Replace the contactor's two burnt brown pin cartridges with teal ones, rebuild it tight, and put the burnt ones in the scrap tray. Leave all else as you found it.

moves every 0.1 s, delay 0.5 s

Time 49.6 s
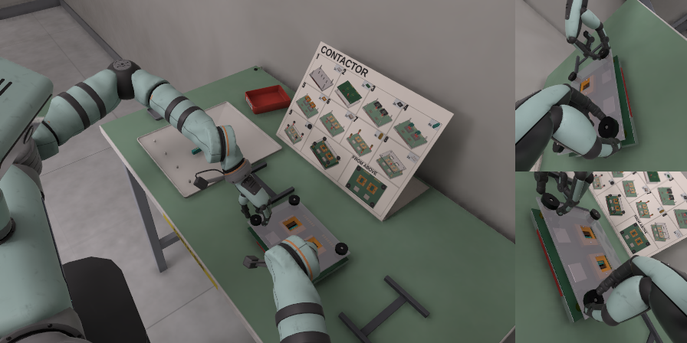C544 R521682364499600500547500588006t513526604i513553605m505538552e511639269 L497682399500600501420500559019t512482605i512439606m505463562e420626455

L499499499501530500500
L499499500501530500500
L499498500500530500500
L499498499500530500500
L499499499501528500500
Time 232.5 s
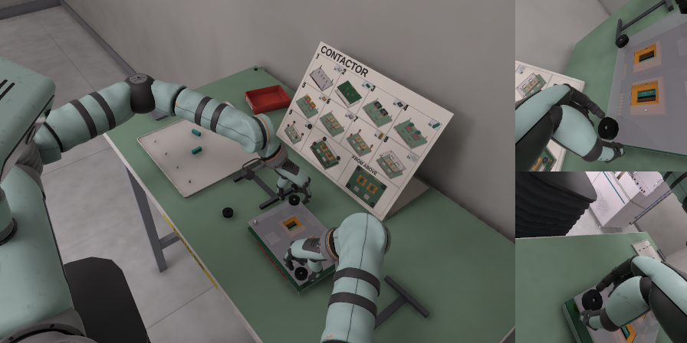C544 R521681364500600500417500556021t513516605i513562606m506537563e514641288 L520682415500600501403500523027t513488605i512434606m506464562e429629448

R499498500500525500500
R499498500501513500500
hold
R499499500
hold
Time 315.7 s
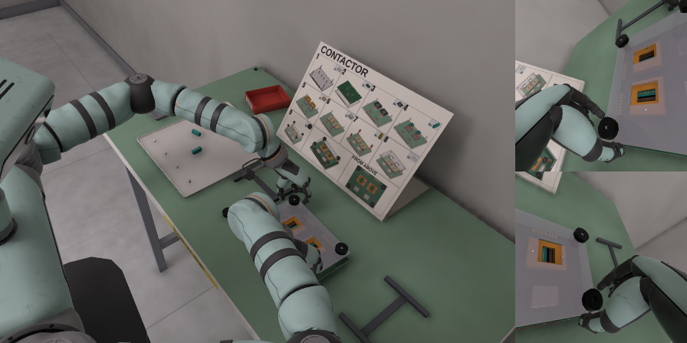C544 R520681363499600501598501481026t512513605i513565606m505537562e514622297 L520682415500600501403500523027t513488605i512434606m506464562e429629448

Rt500506500i500494500
Rt500506500i500494500
Rt500505500i500494500
Rt500505500i500493500
Rt500505500i500493500
Rt500505500i500498500
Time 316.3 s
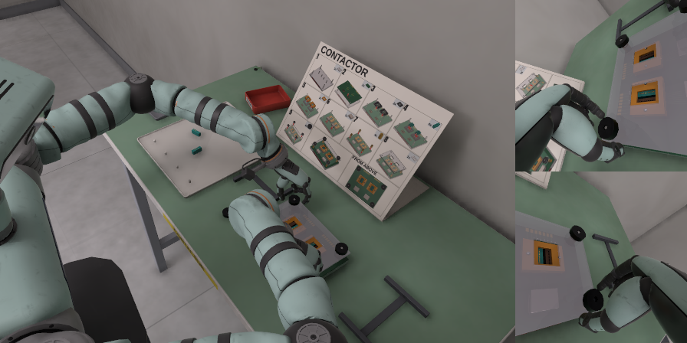C544 R521682363499600500597501477021t512516605i513562606m505537562e514622298 L520682415500600501403500523027t513488605i512434606m506464562e429629448

Rt501505499i501494498
Rt501510497i502488496m500500498
Rt501514496i502484495m500500497
hold
Rm500500497
hold
Rm500500497
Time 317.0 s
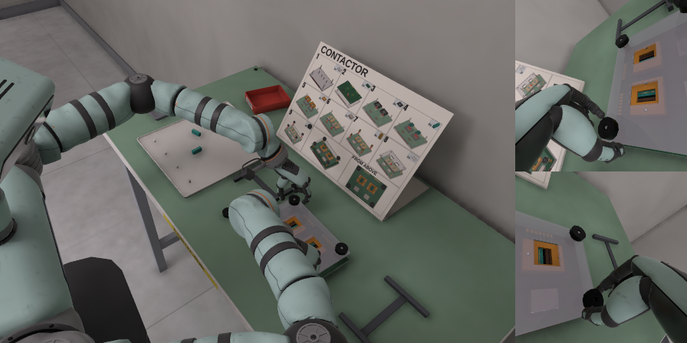C544 R521682363499600500597501477012t513522605i513555605m505537560e514622298 L520682415500600501403500523027t513488605i512434606m506464562e429629448

hold
R499498499500499500500
R498498499500490500500m500500498
R498498500500479500500
R499498499501467500500
R499498499501458500500m500500498
R498498499500455500500
R498499499500454500500
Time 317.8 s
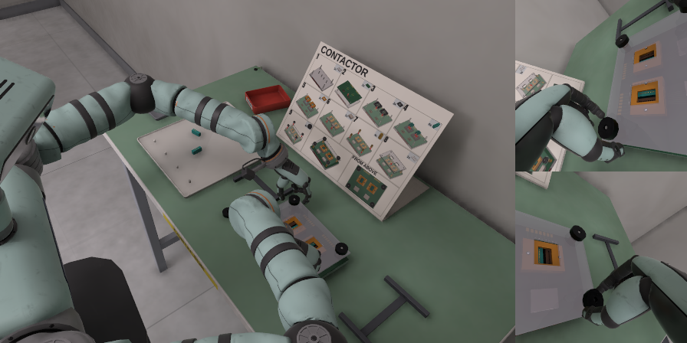C544 R521682363499600500598501480012t513522605i512555605m505537556e514622298 L520682415500600501403500523027t513488605i512434606m506464562e429629448

R498499499501454500500
R498498499501454500500
R498498499501454500500
R498499499501455501500t500511496m500501500
R499499499501455501500
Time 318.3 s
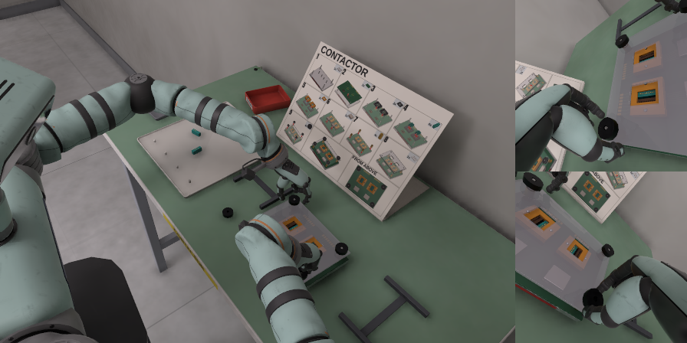C544 R521682363499600499587502549011t513523605i512556606m505537553e514631281 L520682415500600501403500523027t513488605i512434606m506464562e429629448

R499499500501454501500
R499498500500454501500
R498498499500455501500
R498498499500455500500
R498498500500456500500
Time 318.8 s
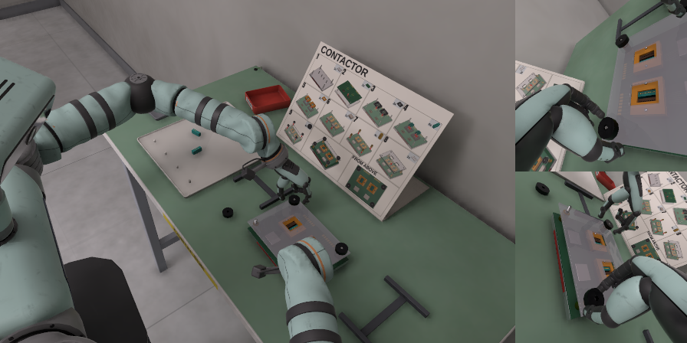C544 R521682363500600499519501598011t513524604i512557606m505538553e511633268 L520682415500600501403500523027t513488605i512434606m506464562e429629448

R498498499500465500500
R498498499500476500500
R498498499500488500500
hold
hold
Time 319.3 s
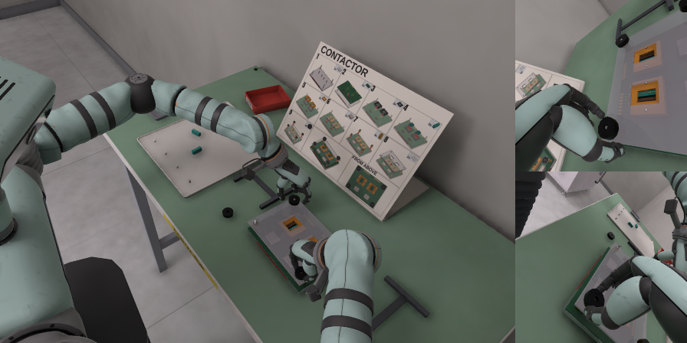C544 R521682364500600499437500578011t512523604i512557606m505538553e513639277 L520682415500600501403500523027t513488605i512434606m506464562e429629448

R499498499499500499500t501509498i502488497
Rt500503499i501496499
Rt500499500i500501500
Rt500499500i500501500
Rt500498500i500502500
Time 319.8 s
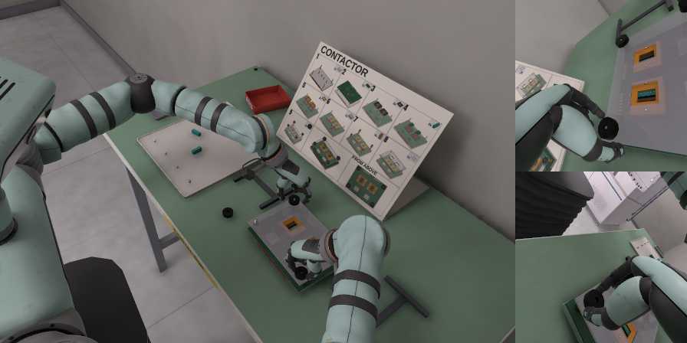C544 R521682364499600500416499555012t512522604i512556606m505538553e514640286 L520682415500600501403500523027t513488605i512434606m506464562e429629448

Rt500498500i500502500
Rt500494500i500506499m500500501
Rt501494500i501506499m500499504
Ri500505500m500498506
Ri500502500m500499506
R499499500500502500500m500500505
R499498500500511500500t500500501
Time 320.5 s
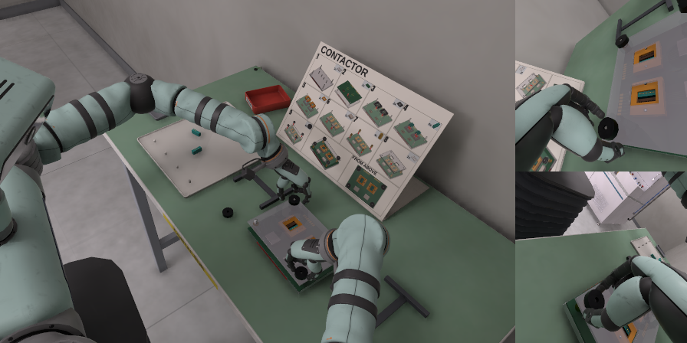C544 R521682364500600499416501555016t512520604i512559606m505538553e514640286 L520682415500600501403500523027t513488605i512434606m506464562e429629448

R499498499500521500500t500500501m500500502
R498498499500533500500
R498499499500542500500
R499499499501544500500
R499499500501545500500
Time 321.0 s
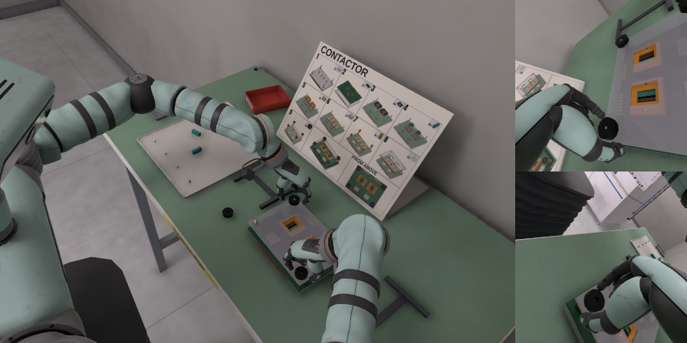C544 R521682364500600499419500558024t512514604i512565605m505537561e514640284 L520682415500600501403500523027t513488605i512434606m506464562e429629448

R499498501500545499500
R498498500500545499500
R498498500500545500500
R498498501501545500500
R499498501501546499500
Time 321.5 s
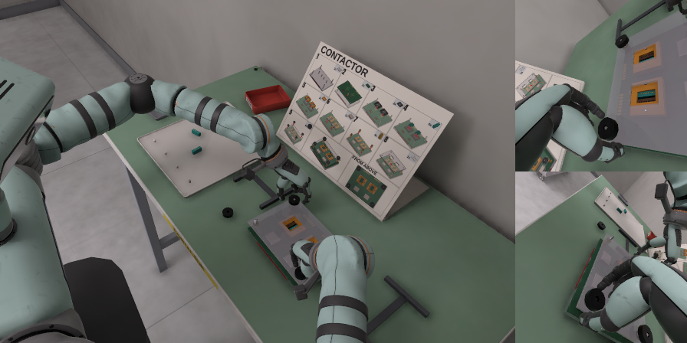C544 R521682363499600499467501595024t512514605i512565605m505536562e512637272 L520682415500600501403500523027t513488605i512434606m506464562e429629448

R499498500500546499500
R499498500499545499500
R499498501499545499500
R499498501499546499500
R499498500499544499500
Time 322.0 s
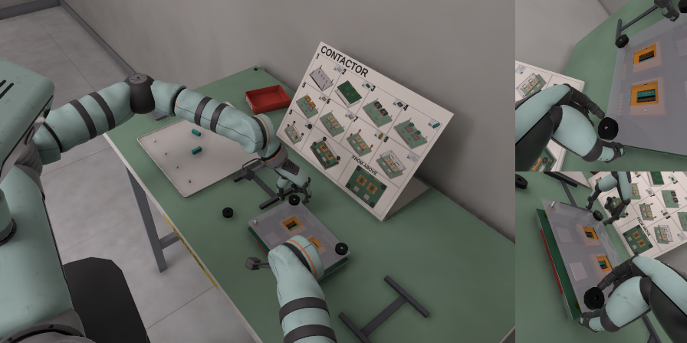C544 R521682363498600499551501586024t512514605i512565605m505536562e512631269 L520682415500600501403500523027t513488605i512434606m506464562e429629448

R498498500498535499500
R498498500498524500500
R498498499499512500500
R499498499499504500500
hold
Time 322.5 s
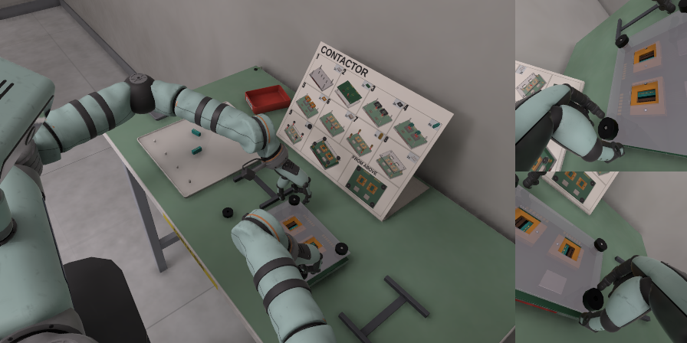C544 R521682363499600501599501516024t512514605i512565605m505536562e515628287 L520682415500600501403500523027t513488605i512434606m506464562e429629448

hold
Rt500503500i500498500
Rt500505500i500495500
Rt500506500
Rt500505500i500496500
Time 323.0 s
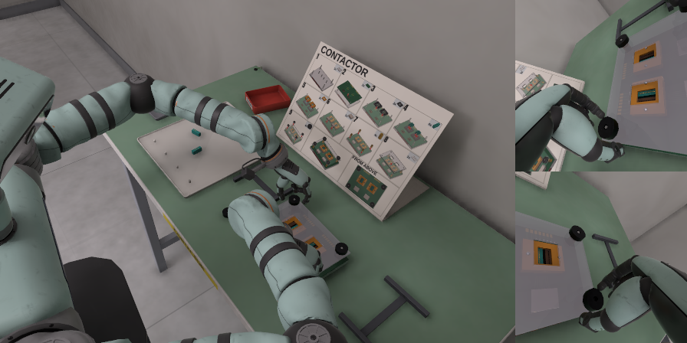C544 R521682363499600500597501477024t512514605i512565605m505536562e514621298 L520682415500600501403500523027t513488605i512434606m506464562e429629448

Rt500505500i500496500
Rt500502500i500496500
Rt500500499i500495500
Rt500504499i500498500
Rt501509498i501494499m500500499
Rt501513497i502490497m500500497
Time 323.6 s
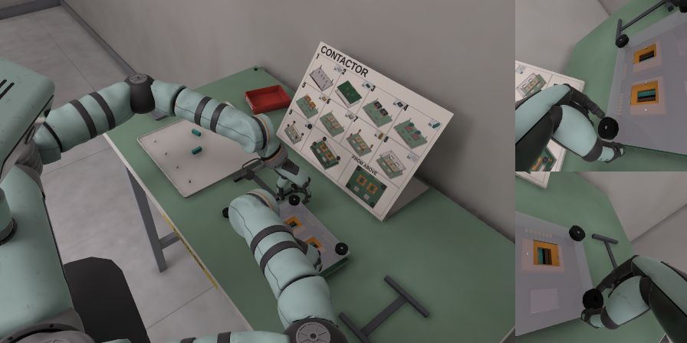C544 R520682363499600500597501477015t513520605i513559605m505536562e514622298 L520682415500600501403500523027t513488605i512434606m506464562e429629448

R499498499500498500500t502514497i502489497
R499498500500489500500i502488497m500500497
R499498500500479500500m500500497
R499499499501467500500t501511497i501490497
R499499500501458500500m500500497
R499498499501455500500t499512497i501489497
R499498499501455500500t499513497i502487497m500500498e494509462
R499499500500454500500m500500498
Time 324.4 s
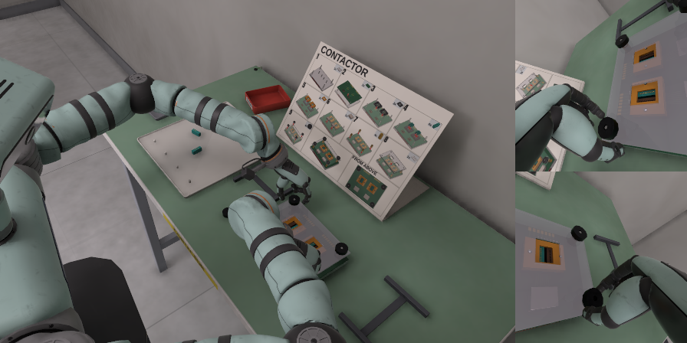C544 R520682363499600500599501484012t513522604i513557605m505536559e515623296 L520682415500600501403500523027t513488605i512434606m506464562e429629448

R499499500500454500500i502486496m500501498
R498499499501454501500
R499499499501455501500
R499499500501455501500
R499499500501455501500
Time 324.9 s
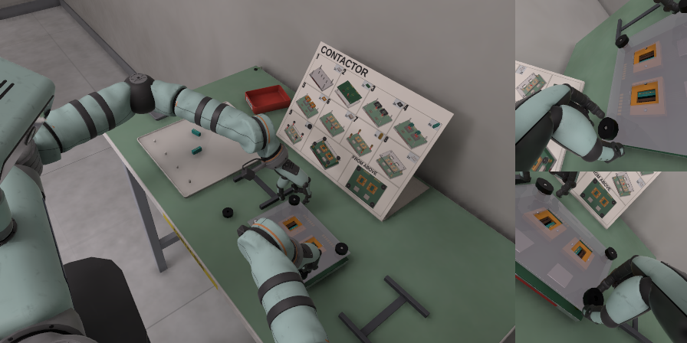C544 R521682363499600499578501563011t514523604i512558605m506537555e513631273 L520682415500600501403500523027t513488605i512434606m506464562e429629448

R499499500501455501500
R498499500500454501500
R498499500500454500500
R498499500500456500500
R498498500500465500500
